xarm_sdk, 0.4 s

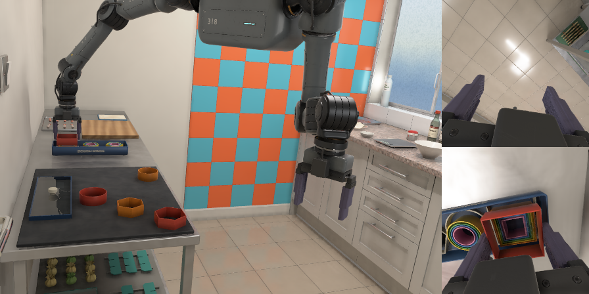R 142 -757 72, 1 0 -100, 83 -55 0, 79. L 274 421 190, 0 0 -100, 0 -100 0, 94. Base. Camera 1080 726 524, -78 -57 -26, -61 79 9
right.set_servo_cartesian([141.6, -756.6, 71.8, 179.7, -0.3, 56.5])
right.set_gripper_position(717)
left.set_servo_cartesian([273.8, 420.6, 190.2, -180.0, 0.0, 0.0])
left.set_gripper_position(850)
base.move(0.0, 0.0, 0.0)

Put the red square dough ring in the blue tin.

right.set_servo_cartesian([141.3, -756.1, 63.3, 179.7, -0.3, 56.4])
right.set_gripper_position(692)
